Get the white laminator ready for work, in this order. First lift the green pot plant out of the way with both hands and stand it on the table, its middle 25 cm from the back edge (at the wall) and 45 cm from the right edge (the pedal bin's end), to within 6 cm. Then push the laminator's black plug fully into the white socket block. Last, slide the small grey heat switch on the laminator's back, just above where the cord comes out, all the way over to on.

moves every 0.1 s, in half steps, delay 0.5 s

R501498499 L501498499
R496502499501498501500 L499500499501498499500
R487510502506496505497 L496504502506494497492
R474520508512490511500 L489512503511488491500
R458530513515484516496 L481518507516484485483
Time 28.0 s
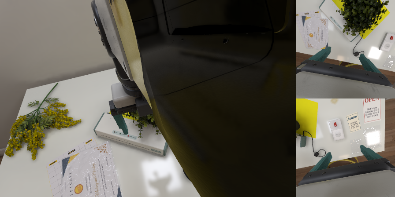C551 R600592322500600500597500524110e629489246 L491591300500600500597500524110e521492223

R442544520521478524500 L472524510524476479500
R429556528527472530496 L468528514530470476490
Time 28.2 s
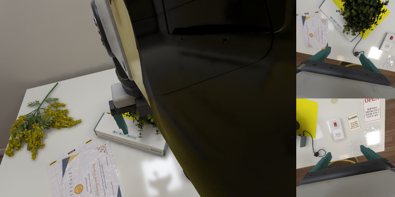C551 R600592322500600500597500524110e629489246 L491591300500600500597500524110e521492223

R417560530531468534500 L464532516533466473500
R409560529533468535496 L463534517535464470491
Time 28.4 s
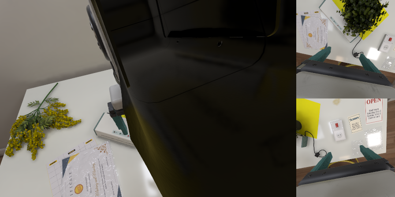C551 R597594323497600503596502527107e629489246 L490592301502600503596497527103e521492223

R412558528533468535500 L463532517537464471500
R416558527533468535500 L460530518537464471500
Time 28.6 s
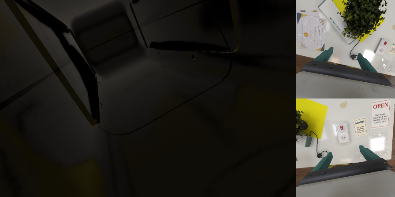C551 R592598325490599509594507534103e629489246 L487594302508599510593489534093e519493222

R422558527533470535496 L463532520534464471494
R426552525531472534500 L463532523531466474500
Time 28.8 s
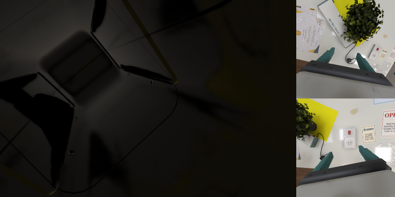C551 R583604328477596517588513546099e630490248 L483598304516596523587475543083e515493220

R427546521530472533496 L466534526530468476500
R427544521530472533500 L469540531533470476500
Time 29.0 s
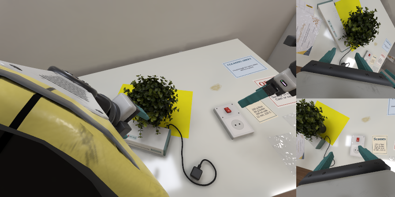C551 R573611331462589524579518558095e632493254 L479602306523590538576459550074e510495219

R427546521530472533496 L469544537533470476500
R429546519527474533500 L469548540531470474500
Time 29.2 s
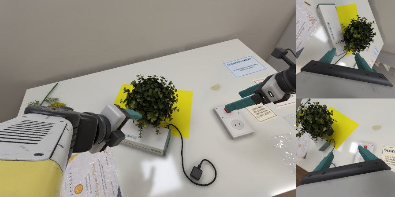C551 R564618335448581529569519569091e639499264 L474605308526581553564445554068e505497218

R429544516527474533500 L474552541530470476503
R436542515527474530500 L475550539529470477500
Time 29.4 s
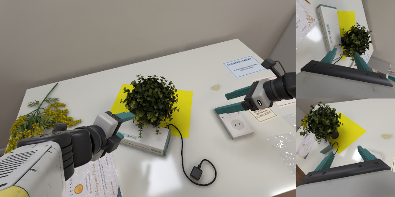C551 R555624337436571531559519578087e652513277 L470609311526572564551434554068e498501217

R444540514524476527500 L479544532526472480500
R457534509519482520497 L481532524522478485500
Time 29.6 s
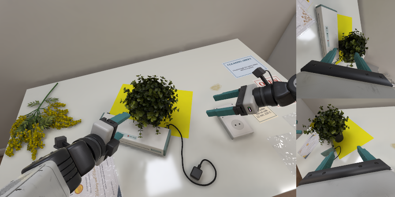C551 R547630340426560530548516586083e662532288 L467614315524562575538423551068e490507216

R475524504512490514500 L489520515515486489503
R487510499506494508500 L493510507508492494495
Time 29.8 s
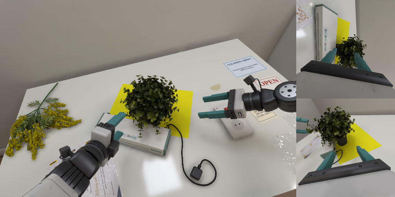C551 R539635342417548528537512592083e668554295 L463620320520551584525415546068e481515215

R496504499
R499502499501500501500
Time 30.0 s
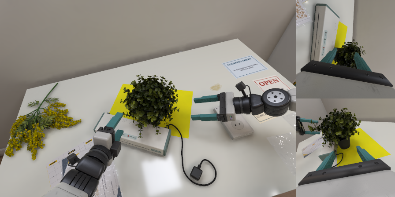C551 R532639344410536523527506596083e670577298 L460626324515541590513409539068e473524215

R499500499
hold
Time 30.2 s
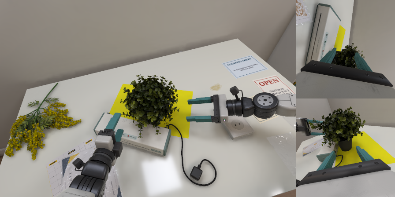C551 R528643345406529519521501598080e669594298 L458629326510534594505406533071e468532216

hold
hold
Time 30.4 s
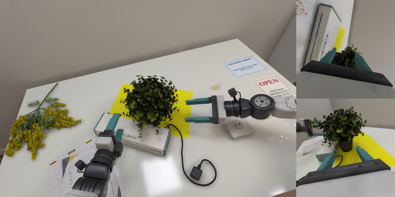C551 R527644345405526518519500598080e668601297 L458630327508531595503405531071e467535216

hold
hold
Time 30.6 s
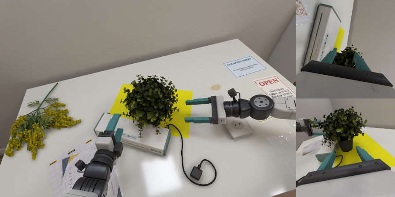C551 R526644345405526518519500598080e668602297 L458630327508531595503405531066e467535216

hold
R503496497 L503496497
hold
L503498497
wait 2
R490504499 L503498503
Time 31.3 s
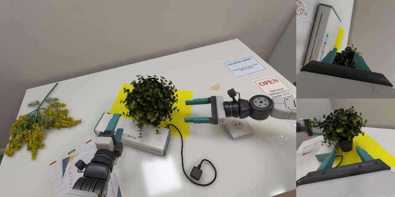C551 R526644345405526519519500598080e668602297 L458630327508531595503405531066e467535216

R475510501 L505500510
R452518508 L505506521
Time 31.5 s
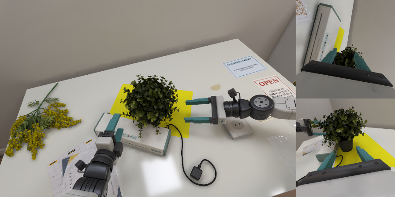C551 R526644345405526519519500598080e668602297 L458630327508531595503405531066e467535216

R435520512 L507508528
R428516513 L507508531
R428508513 L507506531
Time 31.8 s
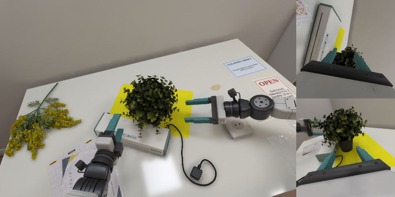C551 R526644345405526519519500598080e668602297 L458630327508531595503405531066e467535216

R440502510 L507506528
R454500507 L508504526
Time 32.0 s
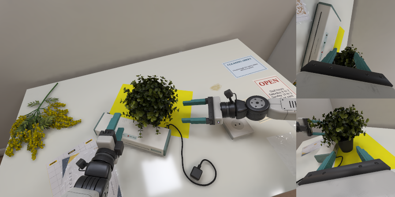C551 R522646345405526518519500598080e666603298 L458630329508531595503405531066e467535217

R469500504 L508504521
R480498501 L508504518
